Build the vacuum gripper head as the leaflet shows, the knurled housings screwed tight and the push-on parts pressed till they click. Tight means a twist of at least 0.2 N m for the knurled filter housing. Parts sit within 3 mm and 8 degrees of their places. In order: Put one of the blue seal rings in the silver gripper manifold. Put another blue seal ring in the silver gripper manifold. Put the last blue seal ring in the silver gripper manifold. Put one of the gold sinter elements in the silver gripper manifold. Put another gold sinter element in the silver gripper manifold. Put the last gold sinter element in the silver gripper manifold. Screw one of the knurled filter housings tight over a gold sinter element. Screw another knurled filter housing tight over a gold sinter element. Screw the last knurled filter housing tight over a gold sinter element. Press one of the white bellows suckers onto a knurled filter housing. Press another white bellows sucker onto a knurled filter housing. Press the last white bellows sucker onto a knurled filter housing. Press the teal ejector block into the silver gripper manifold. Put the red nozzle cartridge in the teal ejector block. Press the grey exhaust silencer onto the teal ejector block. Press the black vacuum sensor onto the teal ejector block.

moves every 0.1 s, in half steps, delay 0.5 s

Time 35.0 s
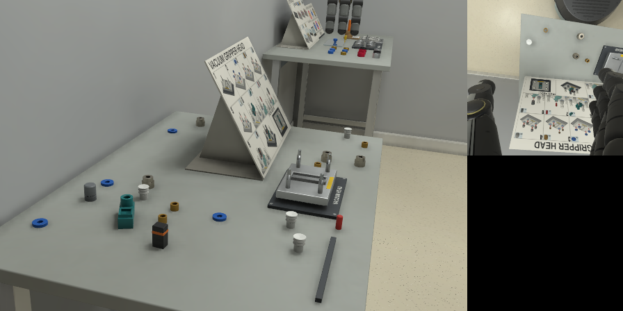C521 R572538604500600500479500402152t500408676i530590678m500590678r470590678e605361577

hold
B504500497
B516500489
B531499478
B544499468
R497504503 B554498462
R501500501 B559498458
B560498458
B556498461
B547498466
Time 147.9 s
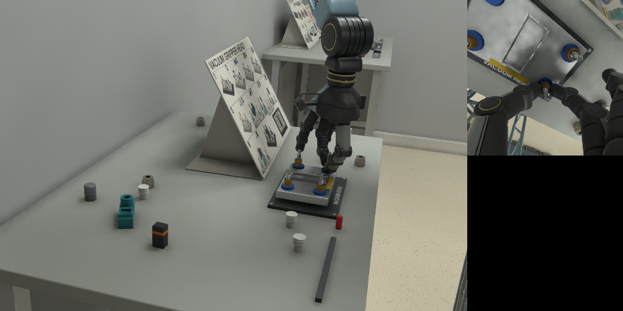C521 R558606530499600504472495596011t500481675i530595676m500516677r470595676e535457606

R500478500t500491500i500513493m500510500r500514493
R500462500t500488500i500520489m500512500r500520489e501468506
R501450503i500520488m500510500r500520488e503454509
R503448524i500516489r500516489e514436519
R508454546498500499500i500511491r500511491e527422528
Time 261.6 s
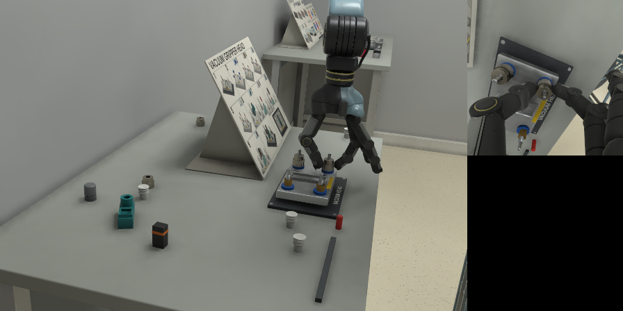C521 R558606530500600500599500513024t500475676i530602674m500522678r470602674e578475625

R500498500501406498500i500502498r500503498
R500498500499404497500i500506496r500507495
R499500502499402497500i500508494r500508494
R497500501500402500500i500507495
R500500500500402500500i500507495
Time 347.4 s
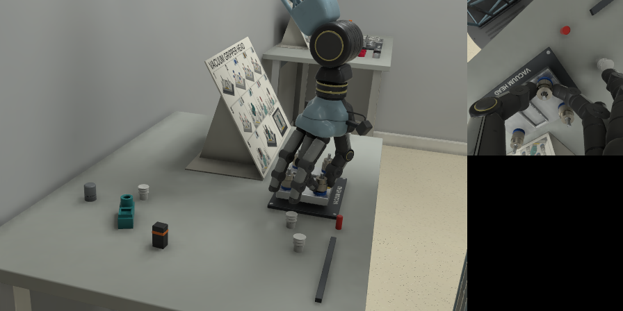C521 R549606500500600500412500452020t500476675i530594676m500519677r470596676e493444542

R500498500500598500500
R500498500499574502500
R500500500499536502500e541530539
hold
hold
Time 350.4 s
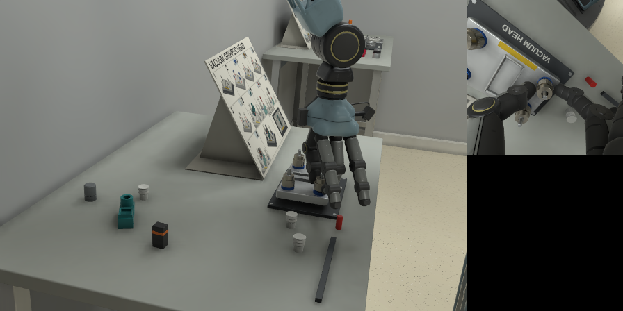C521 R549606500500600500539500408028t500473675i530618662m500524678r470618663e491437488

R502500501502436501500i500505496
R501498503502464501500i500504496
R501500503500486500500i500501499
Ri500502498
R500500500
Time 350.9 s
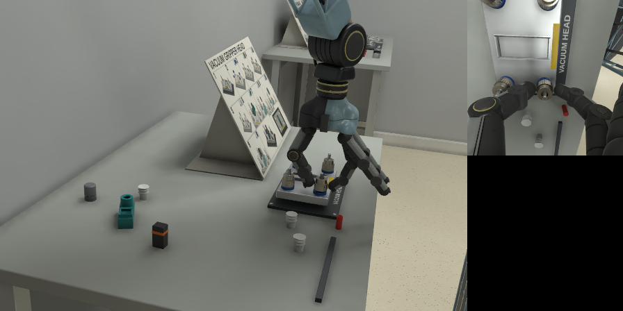C521 R549606500500600500598499479028t500473676i530620661m500525678r470624658e503441454

Rt500501500i500502498
R501500498499502502500t500504500m500497501
R500500500499506502500t500505500m500496501
R500500500500516500500t500501500m500495500
R502500501500526500500m500494500
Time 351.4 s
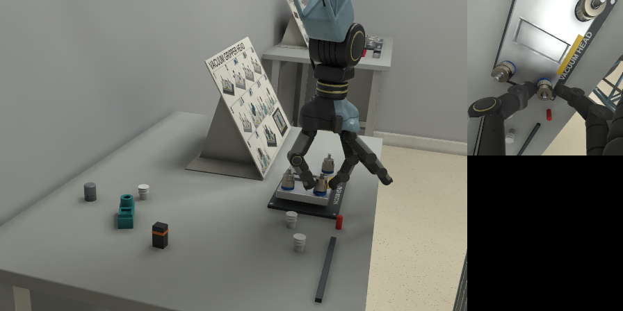C521 R549606500501600500599499511029t500473676i530623659m500525678r470624657e510445442

R502500501500550500500t500507497i500502498m500490496r500499501
R501500503500580500500t500518493i500499501m500476490r500494505e445474598
R499500502500600500500t500527488i500495504m500465481r500493506
R499498502500608500500t500528488i500493506m500464481r500492506e441472641
R500498500498610499500i500492506m500463480r500492506
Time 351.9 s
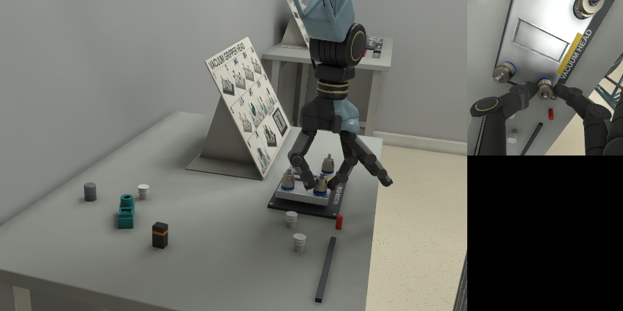C521 R549606500500600500600500506024t500475676i530622660m500523679r470624657e509444444

R500498500498612499500i500492506r500492506
R500498500498612499500i500493505m500463481r500492505
R500498500498610499500r500492505e479500644
R500498500498610499500i500498501r500492505e486504649
R500498500500610500500r500492505e494512651
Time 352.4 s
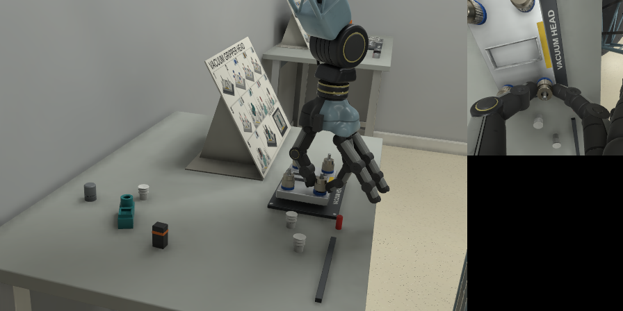C521 R549606500499600501579501439019t500477675i530617664m500520678r470618662e497439468

R500498500500608500500i500498501r500492504
R500498500499606502500i500496502r500493503
R500498500497604501500i500495503r500495502
R500498500497602501500i500495502r500496502e532534648
R500500500500600500500i500496502e540540643
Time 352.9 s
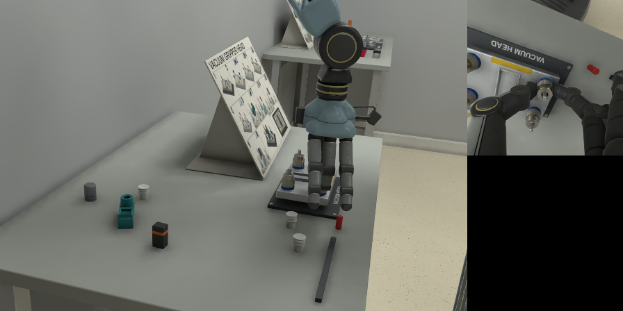C521 R549606500500600500490500401019t500477675i530608670m500520678r470606671e489438505

R500498500500600500500i500496502
R500498500499600502500i500495502
R500498500499600502500e571560636
R500500500499598502500
R500500500499598502500i500498501e589572619
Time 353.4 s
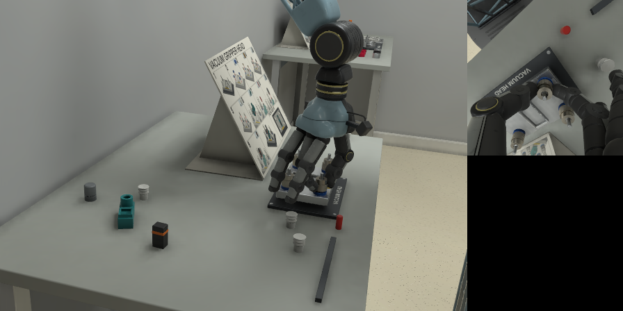C521 R549606501500600500412500452019t500477675i530603673m500520678r470596675e493445542

R500500500499600502500
R499498502497576501500e581556580
R499498502500536500500
hold
R498500499500498500500
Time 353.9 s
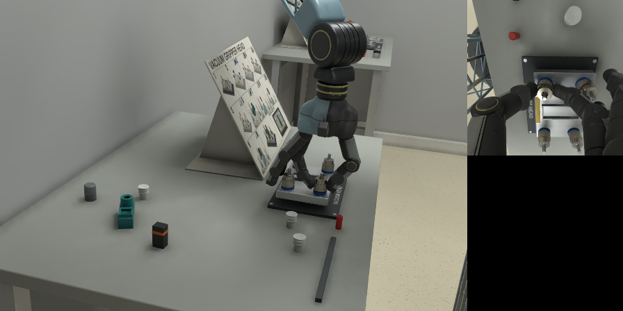C521 R549606501500600501409500541019t500477675i530596676m500520678r470594676e509459576

hold
R499498502t500525489m500465482
R499500502500494500500t500512496m500482493
R500500500500486500500t500501500m500500501
R500500500500478500500t500499500m500501500
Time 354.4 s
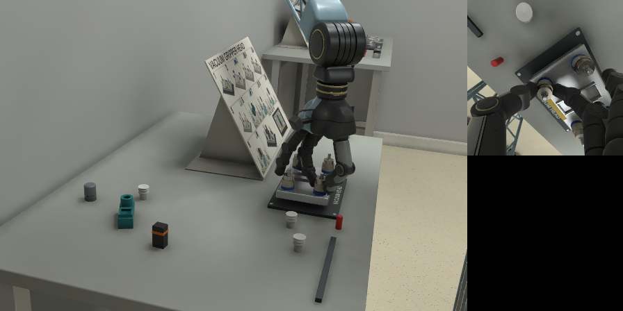C521 R549606501500600501442500581019t500477675i530595676m500520678r470594676e524471592

R500500500500472500500e474480478
R500500500500452500500t500500499m500500499
R500498500500422500500t500499499m500501499e429444422
R498498499500404500500t500498499m500502499
R498498499500398500500
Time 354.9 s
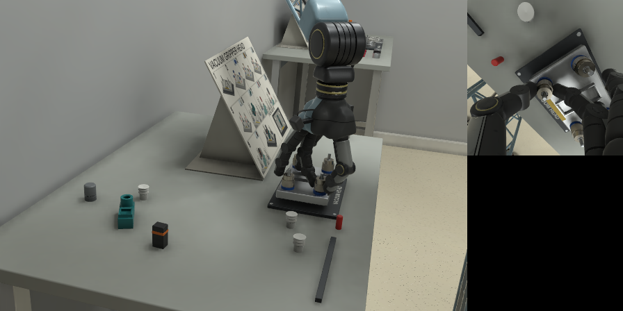C521 R549606501500600500439500579021t500476676i530595676m500520678r470594676e523470591

R498500499500398500500t500499500m500501500e423432373
R500500500501398498500
R500500500501400498500i500507497m500501501r500507497e444446363
R499498497501400498500i500515492r500515492
R501498498501400498500i500517490r500517491e466460363
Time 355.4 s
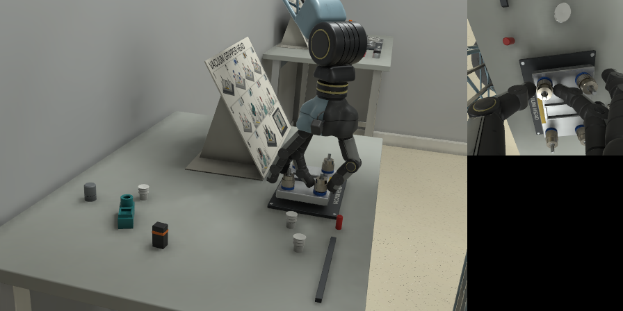C521 R549606501500600500407500537026t500474675i530595676m500523677r470594677e509459576

R500498500502398501500i500516490r500516490
R502500501502396501500i500513490r500513490
R502500501501396498500i500509493r500509493e491478353
R501500498501396498500i500506494r500507494
R502500501502396501500i500505496r500505496e507490359
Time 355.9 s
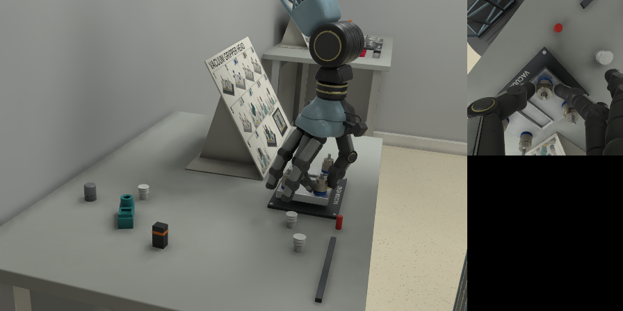C521 R549606500500600499415500448029t500472675i530601673m500525678r470601674e493444541

R502500501502394501500r500503497
R501498498502394501500t500500501i500502498r500502498e523498364
R501498498502396501500i500501499
R502500501502396501500r500501499
R499500502502396501500
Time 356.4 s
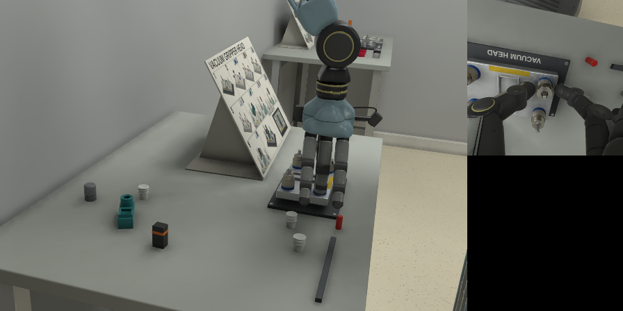C521 R549606500500600499493499400029t500472675i530621660m500525678r470621660e489438505

R500500500502396501500e558524365
R500500500502404501500
R502500501502426501500
R500500500502452501500
R502500501500478500500
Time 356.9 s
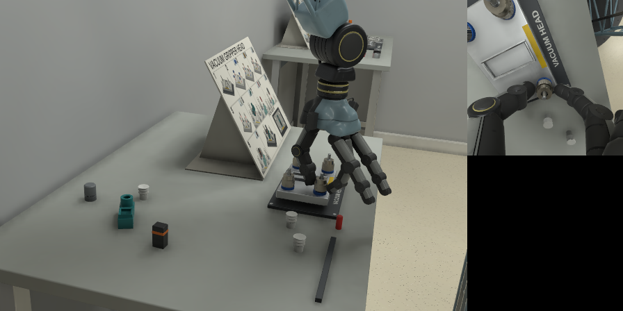C521 R549606500500600499578500438029t500472676i530625657m500525678r470624657e496439470

R501500503500494500500
hold
R500500500
R501500498500502500500t500503500m500497500
R500500500500506500500t500506500m500495500
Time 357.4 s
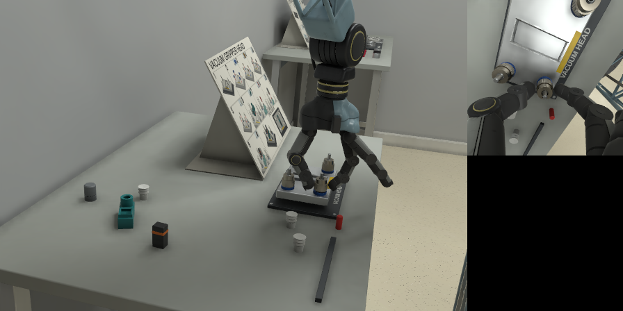C521 R549606500500600500600500508029t500472676i530625657m500525678r470624657e509445443

R500500500500512500500m500495500
R502500501500520500500t500501500m500495500
R502500501500538500500t500507497i500498502m500489496r500499502e470486550
R502500501500568500500t500517493i500494505m500475489r500495504
R500500500500594500500t500527488i500493506m500463481r500493506
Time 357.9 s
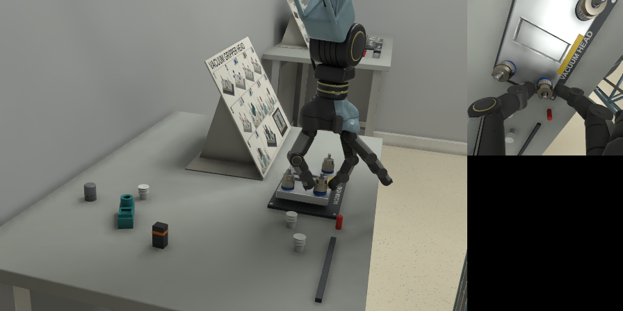C521 R549606500500600500599500511028t500473676i530625657m500524678r470624657e510445442

R500500500500606500500t500527488i500492506m500463480r500492506e441474633
R500500500498610499500t500527488i500492506m500463480r500492506
R500498500498612499500i500492506r500492506
R500498500498610499500i500492505r500492505
R500500500500610500500i500492505r500492505e473496647
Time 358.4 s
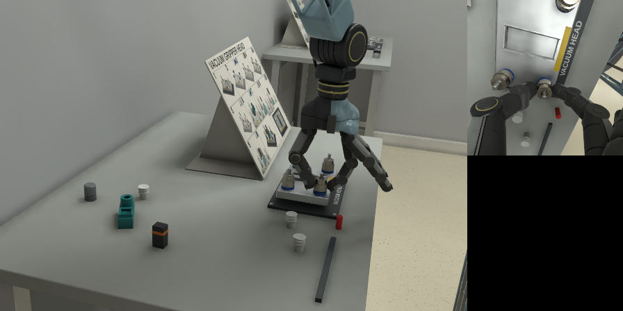C521 R549606500500600500598500481021t500476676i530623658m500520678r470623658e504442452

R500500500498610499500i500492505r500492505
R500500500497610501500i500492505r500492505
R500500500497608501500i500492504r500492504
R500500500500608500500i500493504r500492504e509520647
R500498500500606500500
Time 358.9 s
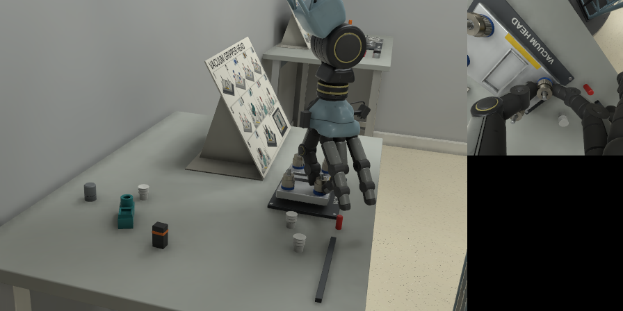C521 R549606500500600500537501407019t500477676i530611668m500519677r470611668e491438487

R500498500497602501500i500496502r500496502
R500500500497600501500e539540645
R500498500500600500500e549546645
R500500500500600500500
R500500500499600502500
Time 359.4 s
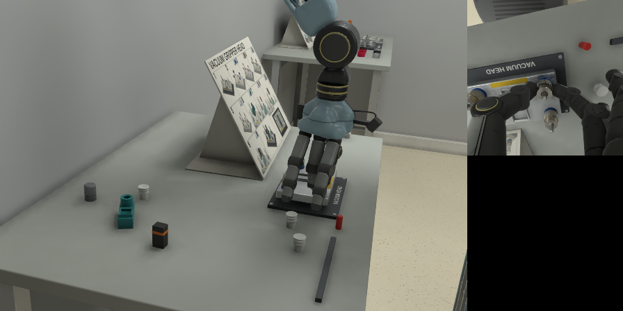C521 R549606500500600501442501419019t500477675i530599674m500519677r470598674e490441525

R500498500499600502500e579564631
R500498500499600502500
R500500500499600502500
R500500500499586502500e589568590
R500498500499550502500
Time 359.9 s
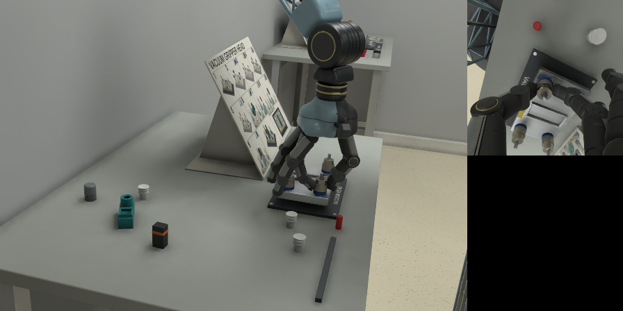C521 R549606501501600501400501498019t500477676i530595677m500519677r470595676e500452561

hold
R498500499500502500500
hold
hold
R500500500500490500500t500518493m500475489
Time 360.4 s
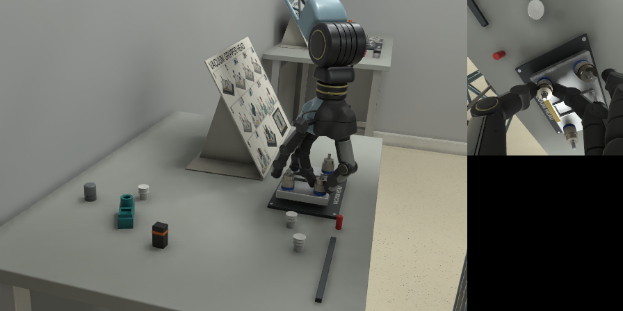C521 R549606501500600500435500576019t500477675i530595677m500519677r470595676e522469590

R498500499500482500500t500504499m500494498
R498500499500474500500t500499500m500500501
R500498500500468500500m500500499e470476473
R500500500500442500500t500499500m500500499
R500500500500414500500m500500499e421438412
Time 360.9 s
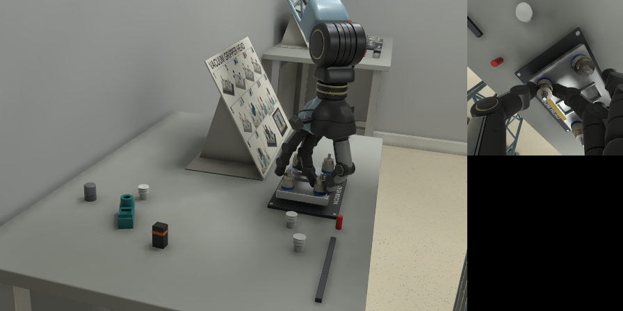C521 R549606501500600500442500581019t500477675i530595677m500519677r470595676e525471592

R498500499500400500500t500498500m500501500
R499500497501398498500t500498499m500502500e418432377
R500498500501398498500m500501500
R500498500501400498500
R500498500501400498500t500501500i500510495m500501500r500510495e449448363
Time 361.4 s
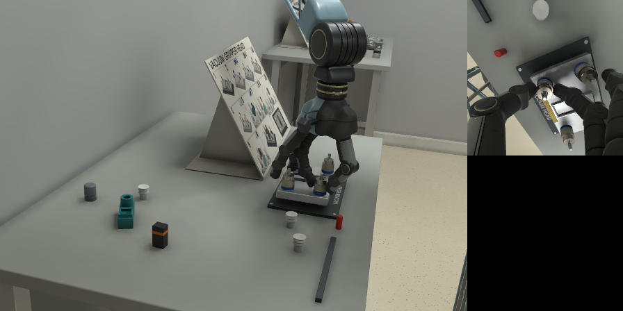C521 R549606501500600500421500562024t500474676i530595677m500522678r470595676e516465585

R501498498501400498500i500517491r500517491
R503500499501398498500i500518489m500502500r500517490
R501500498500396500500t500500501i500515490r500516489e476468355
R500500500500396500500i500512491r500513491
R500498500503396499500i500509493r500509493e494478360
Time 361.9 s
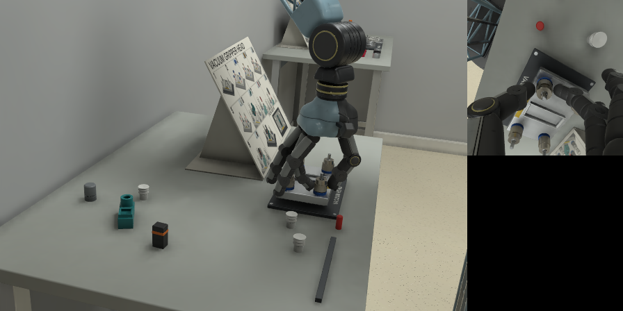C521 R549606500500600500403499475028t500472675i530595677m500523678r470595676e497449553

R502498501503396499500
R500500500502396501500i500503497r500503498
R502502501500396500500i500502498r500502498
R500500500500396500500i500502498r500502498
R500500500502394501500e535508360
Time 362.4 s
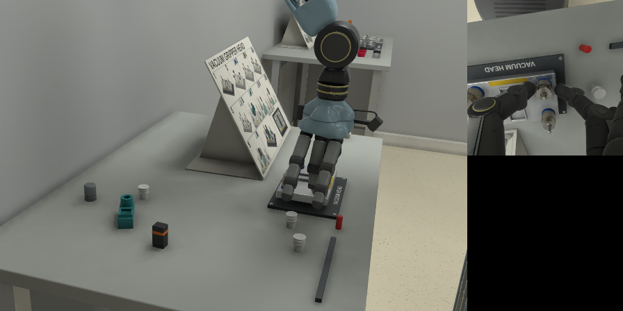C521 R549606500500600499455499411029t500473676i530616664m500525678r470616664e489440517

R502500501502394501500
R502500501502396501500
R502500501502396501500e560526365
R502500501502412501500
R502500501502436501500
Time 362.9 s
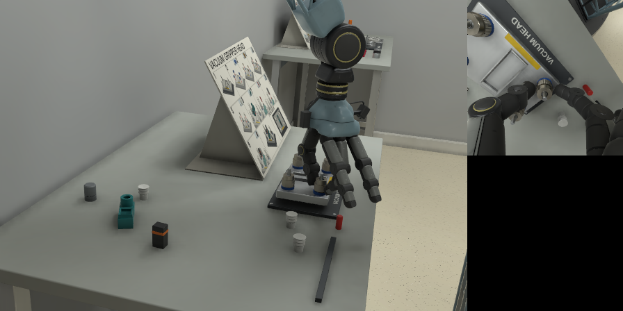C521 R549606500500600499555499417029t500473676i530623658m500525678r470623658e492438482

R500500500502464501500
hold
hold
Rt500501500
R502498501500504500500t500505500m500497501
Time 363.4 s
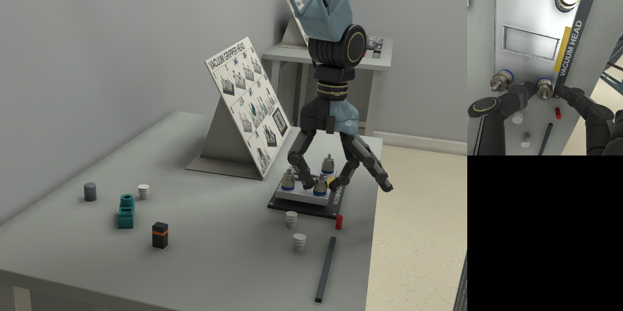C521 R549606500500600500600500494029t500473676i530624657m500525678r470624657e505443450

R500498500500510500500t500506500m500496501
R499500502500520500500t500501499m500495500
R502500501500534500500t500500499m500494499
R502500501500562500500t500507498i500500501m500492497r500499501
R500500500500588500500t500518494i500495505m500478491r500495504e442474613
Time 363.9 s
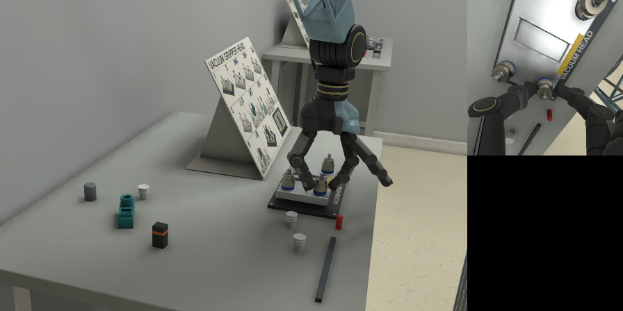C521 R549606500500600500599500510029t500473676i530624657m500525678r470624657e509445443

R499500502500604500500t500528488i500493506m500467483r500493506
R499500502498610499500t500529487i500491508m500463481r500492506
R500500500498612499500t500527488i500492506r500492506
R500498500498612499500i500492506r500492506e464492649
R500498500500610500500i500492506r500492505
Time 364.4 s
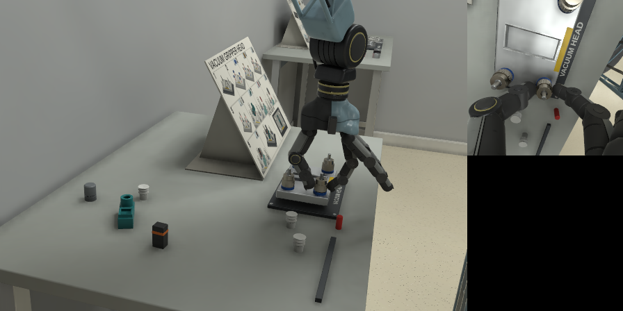C521 R549606500500600500599500483023t500474676i530625657m500520678r470624657e504443451

R501500498500610500500i500492505r500492505e479504649
R501498498499610502500i500495503r500492505
R500498500497610501500i500498501r500492505
R500500500497606501500i500496502r500492504
R501498498498604499500r500492504e518524651
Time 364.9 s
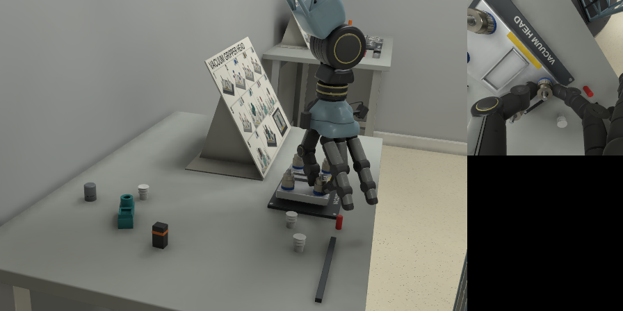C521 R549606500500600501540500409019t500477676i530613666m500520677r470613666e492438486

R500498500500604500500
R500500500499602502500i500496502r500496502
R500498500499600502500e547546643
R500498500497600501500i500496502
R500500500497600501500e568560636
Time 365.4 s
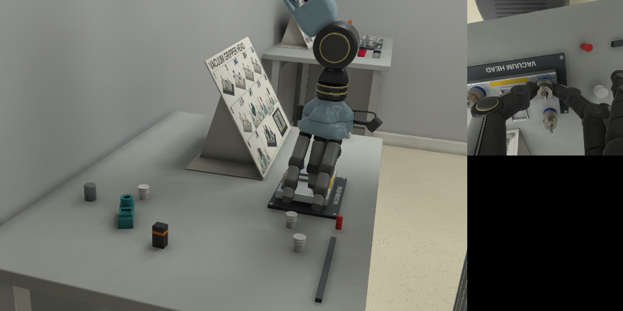C521 R549607500500600501445500417019t500477676i530605672m500520677r470601673e490441523

R498500499499598502500e576564629
R498498499500598500500i500498501
R500498500500600500500e595574613
R500500500499594502500
R500498500499560502500
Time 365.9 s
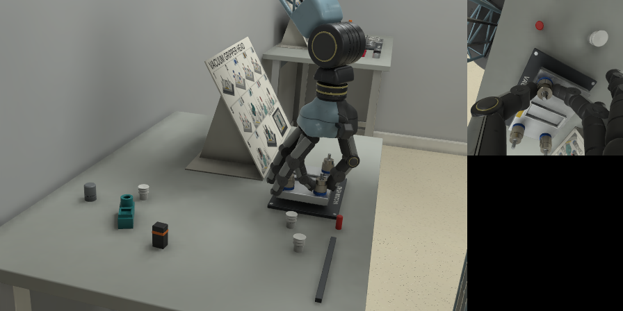C521 R549607501500600500400500495019t500477676i530599675m500520677r470595676e500451560

hold
hold
hold
R498500499499492502500t500521492i500499500m500471487
R498500499500484500500t500507498m500490497
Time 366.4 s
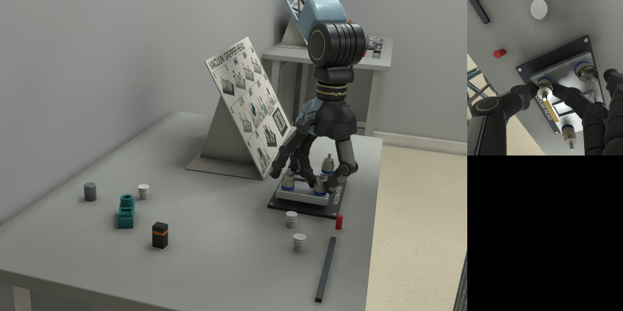C521 R549607501501600500434500575019t500477676i530597676m500520677r470595676e522469590

R498500499500476500500t500499500i500501500m500500501
R498498499500466500500i500501500m500501500e467474471
R500498500500440500500
R500500500500414500500t500500499m500500499e417436407
R498500499500400500500t500498499m500501499e413430385
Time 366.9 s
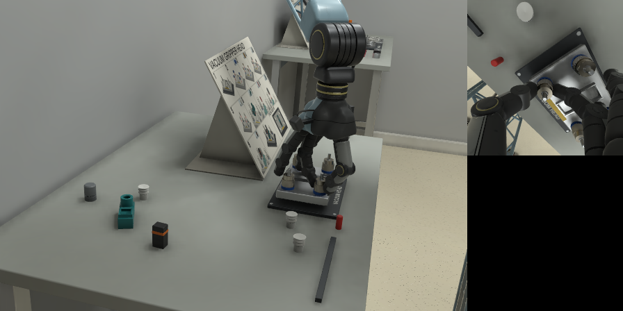C521 R549607501500600500441500581019t500477676i530597676m500520677r470595676e524471592

R498500499501398498500m500502499e419430380
R500498500501398498500
R500498500501398498500t500499500m500501500
R501500498501398498500i500506496r500507497e448452360
R501500498501400498500i500515491m500501501r500518490
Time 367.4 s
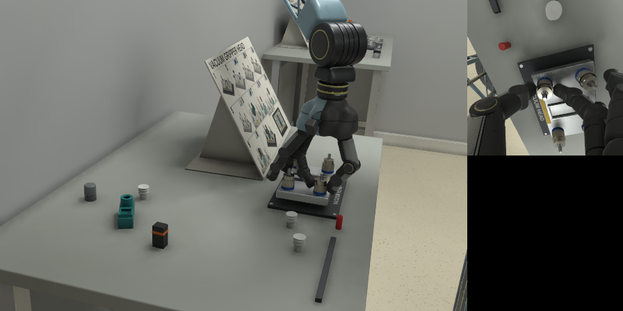C521 R549606501499600500412500547024t500474676i530597676m500522678r470595676e512462580

R502498501500400500500t500500501i500516490r500518489
R500498500500396500500i500516490r500516489e475468356
R501500498501396498500i500513491r500512491
R500500500503396499500i500509493r500509494e494480357
R502500501502396501500i500505495r500506495
